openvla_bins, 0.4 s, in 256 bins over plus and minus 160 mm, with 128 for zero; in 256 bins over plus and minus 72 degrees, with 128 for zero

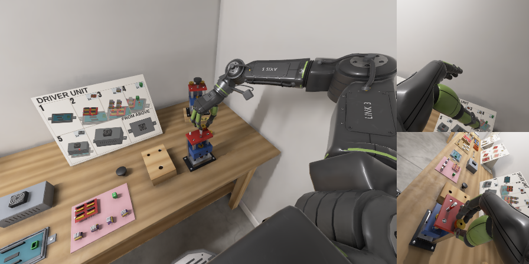R 20 -25 593, -10 73 67, -92 20 -35, 16, tips 15 31 124, 24 62 125, 6 62 125, -10 43 56, -22 41 51. L -349 -129 91, 25 -33 91, 83 55 -3, 96, tips 15 12 123, 21 -106 124, 4 -106 125, -13 -107 122, -28 -104 102. Base. Head -29 45. Camera 582, 0 -70 -71

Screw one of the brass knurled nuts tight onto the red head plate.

128 127 127 128 154 154 67 127 107 134 130 141 131 128 140 131 128 128 128 128 128 128 127 128 128 128 128 128 255 128 128 128 128 128 128 128 128 128 128 128 128 128 128 128 128 128 128 128 128
